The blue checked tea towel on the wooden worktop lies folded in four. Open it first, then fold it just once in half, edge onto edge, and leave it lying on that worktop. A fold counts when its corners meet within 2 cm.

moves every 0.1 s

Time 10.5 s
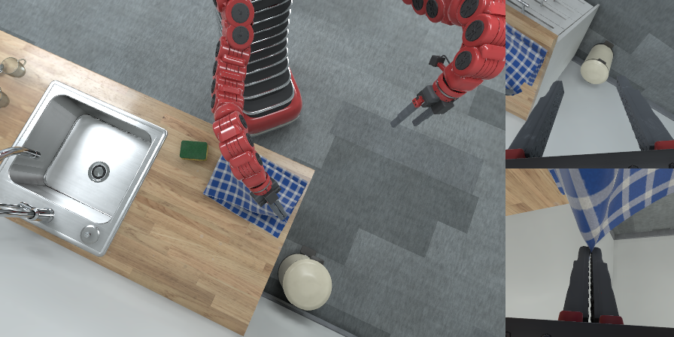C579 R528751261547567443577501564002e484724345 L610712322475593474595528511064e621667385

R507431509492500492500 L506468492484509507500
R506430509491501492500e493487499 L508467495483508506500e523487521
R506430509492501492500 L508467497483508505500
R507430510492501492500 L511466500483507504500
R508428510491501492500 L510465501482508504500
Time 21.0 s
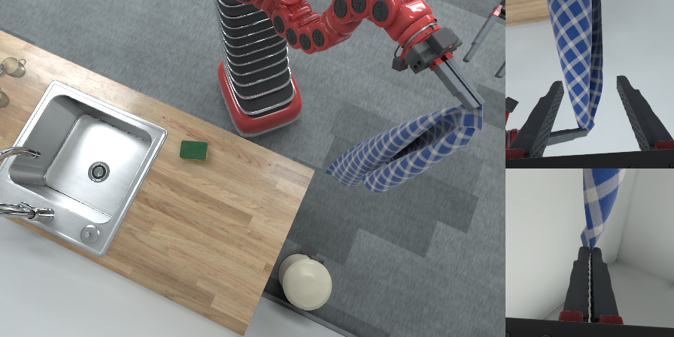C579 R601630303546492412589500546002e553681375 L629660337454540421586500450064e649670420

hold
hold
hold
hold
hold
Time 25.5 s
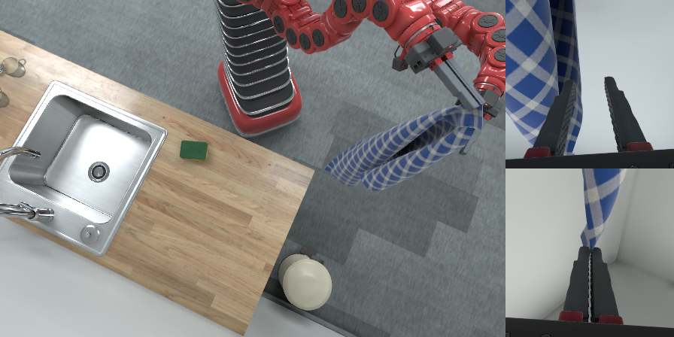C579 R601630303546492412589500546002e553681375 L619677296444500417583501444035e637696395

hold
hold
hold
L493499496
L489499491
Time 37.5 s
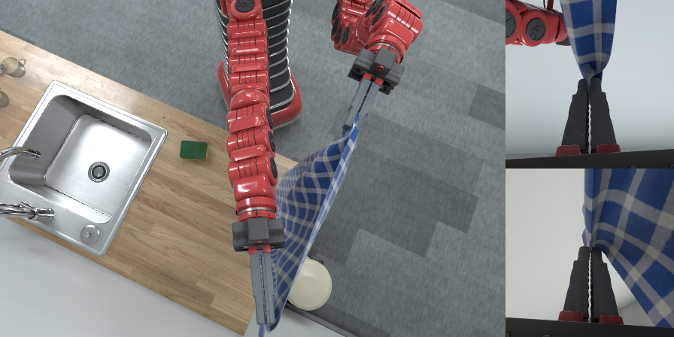C579 R507620219506469405600500507002e502663330 L544625292454484413589501453002e573682370

hold
R499498501
hold
hold
hold
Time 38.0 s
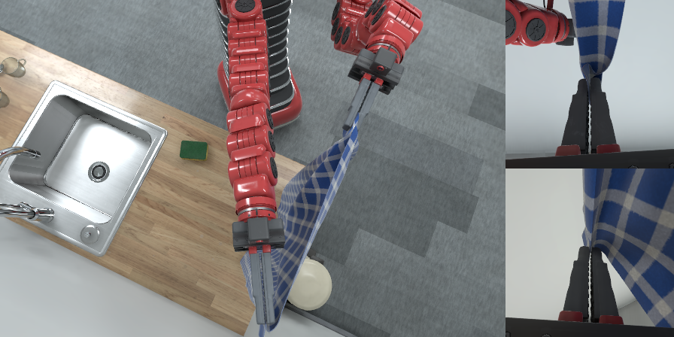C579 R507620219506469405600500507002e502663330 L544625292454484413588501453002e573682370

hold
hold
hold
hold
hold
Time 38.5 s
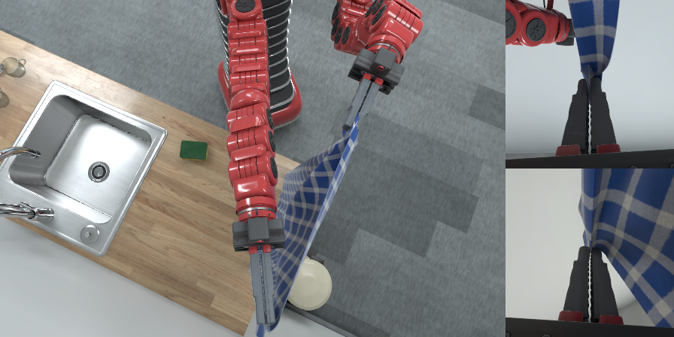C579 R507620219506469405600500507002e502663330 L544625292454484413588501453002e573682370

hold
hold
hold
hold
hold
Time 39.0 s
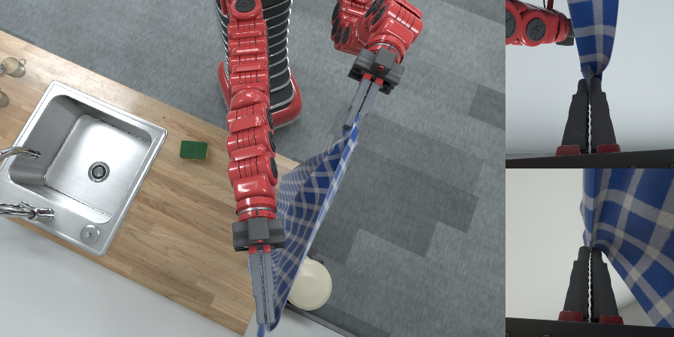C579 R507620219506469405600500507002e502663330 L544625292454484413588501453002e573682370

hold
hold
hold
hold
hold
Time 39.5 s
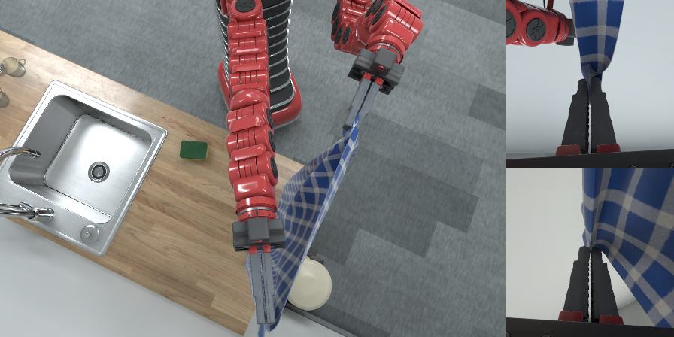C579 R507620219506469405600500507002e502663330 L544625292454484413588501453002e573682370

hold
hold
hold
hold
hold
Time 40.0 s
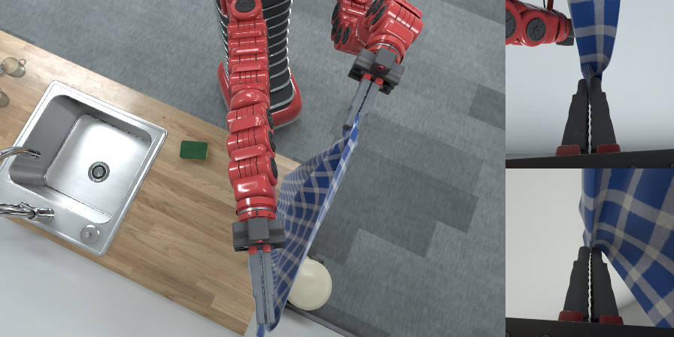C579 R507620219506469405600500507002e502663330 L544625292454484413588501453002e573682370

hold
hold
hold
hold
hold
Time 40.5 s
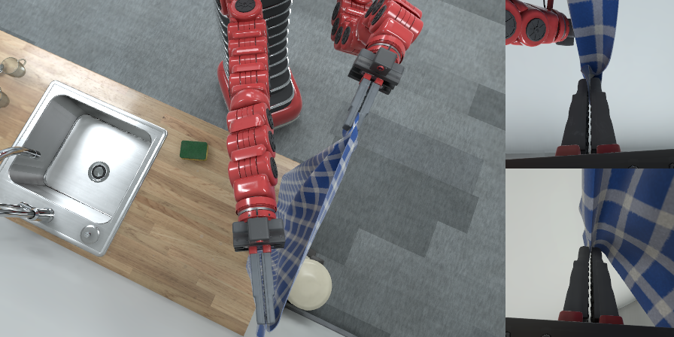C579 R507620219506469405600500507002e502663330 L544625292454484413588501453002e573682370

hold
hold
hold
hold
hold
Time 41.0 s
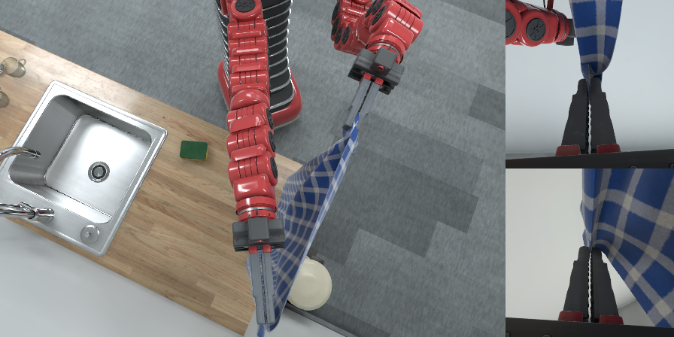C579 R507620219506469405600500507002e502663330 L544625292454484413588501453002e573682370

hold
hold
hold
hold
hold
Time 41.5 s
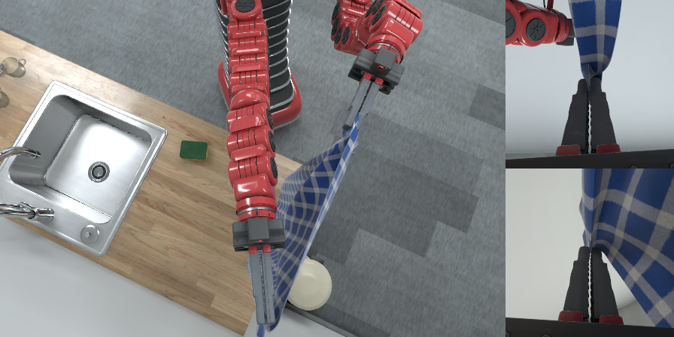C579 R507620219506469405600500507002e502663330 L544625292454484413588501453002e573682370

hold
hold
hold
hold
hold
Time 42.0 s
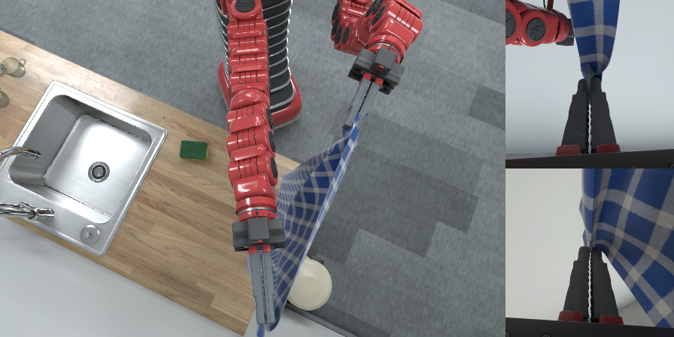C579 R507620219506469405600500507002e502663330 L544625292454484413588501453002e573682370

hold
hold
hold
hold
hold
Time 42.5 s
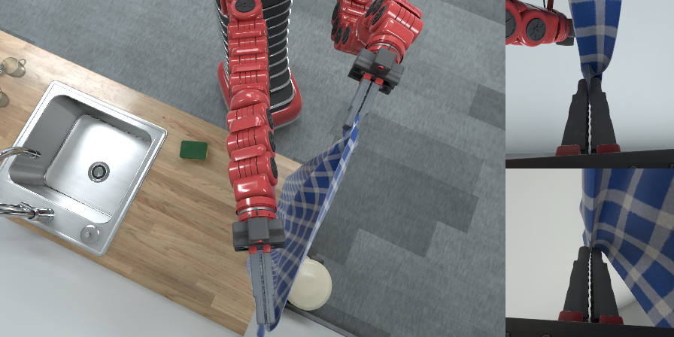C579 R507620219506469405600500507002e502663330 L544625292454484413588501453002e573682370

hold
hold
hold
hold
hold
